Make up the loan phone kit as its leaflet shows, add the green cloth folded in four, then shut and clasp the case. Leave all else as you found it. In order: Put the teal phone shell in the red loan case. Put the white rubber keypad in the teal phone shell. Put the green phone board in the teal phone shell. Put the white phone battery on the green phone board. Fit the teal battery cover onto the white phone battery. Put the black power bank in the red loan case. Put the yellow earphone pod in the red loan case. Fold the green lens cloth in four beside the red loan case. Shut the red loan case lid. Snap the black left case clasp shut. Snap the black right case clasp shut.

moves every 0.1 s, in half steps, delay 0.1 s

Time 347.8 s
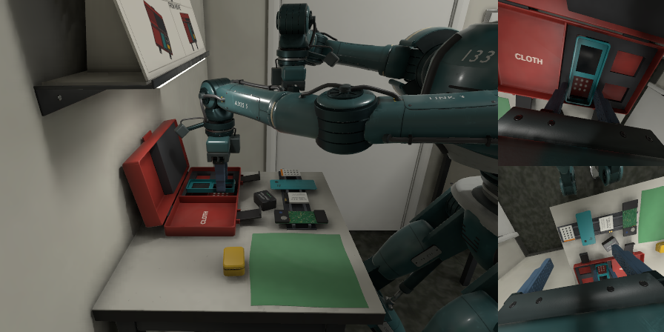C525 R523554427501600500498500400110e547517496 L484588415500600501502499600049e535533361

L497508504
L497510504
L498510501
L500510500
L500508500
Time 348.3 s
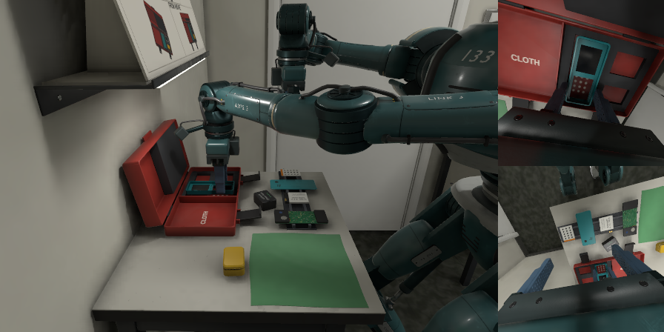C525 R523554427501600500498500400110e547517496 L484590416500600501502499600049e536534362

L500506500
L500500500
hold
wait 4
L501500497
L499500494
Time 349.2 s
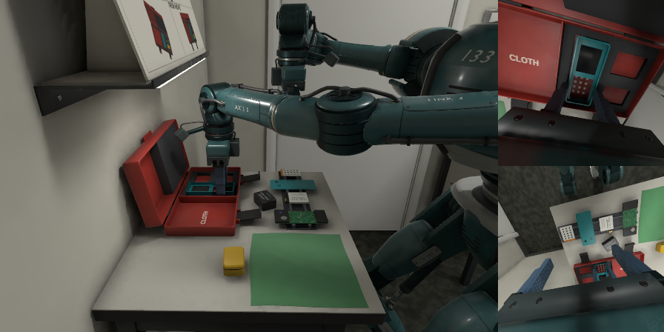C525 R523554427501600500498500400110e547517496 L484591416500600501502499600049e536534362

hold
hold
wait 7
L500502500
L500504500
L498504501
